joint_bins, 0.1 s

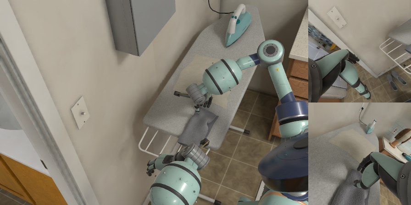R joints -46 130 39 113 86 -95 142, 482 -383 927, 1 2 -100, -1 -100 -2, 33, tips 15 23 124, 21 71 125, 4 71 126, -13 71 122. L joints 123 32 -90 126 -95 90 -85, 426 52 1061, 0 0 -100, -100 0 0, 96, tips 15 12 123, 21 -106 124, 4 -106 125, -13 -107 122. Torso joints 302. Camera 117 577 2097, 36 -57 -74, -89 -45 -8

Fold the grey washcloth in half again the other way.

130 123 127 131 130 128 128 110 128 128 128 128 128 128 128 128 128 128 128 128 128 128 128 128 128 128 128 255 128 128 128 128 128 128 128 128 128 128 128 128 128
